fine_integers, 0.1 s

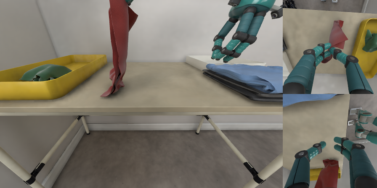R 488 -221 122, 0 26 -97, -100 8 2, 20, tips 0 -19 145, 12 18 147, -12 18 147. L 542 40 259, 0 0 -100, 0 100 0, 0, tips 0 6 146, 12 -5 148, -12 -4 147. Base. Head 0 29. Camera 187 0 159, 88 0 -48, 0 -100 0
48807,-22059,12223,-19988,21699,2901,1983,0,-1871,14537,1152,1814,14667,-1151,1831,14679,54216,3985,25906,75,-31409,-20,0,0,626,14561,1152,-457,14803,-1151,-379,14667,0,0,0,16,4998

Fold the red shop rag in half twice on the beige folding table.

48802,-22061,12226,-19989,21703,2896,1983,0,-1882,14535,1151,1802,14672,-1152,1906,14694,54113,5587,27606,81,-31400,-44,0,0,-1044,13697,1152,966,14137,-1152,808,14080,1,1,0,16,5015
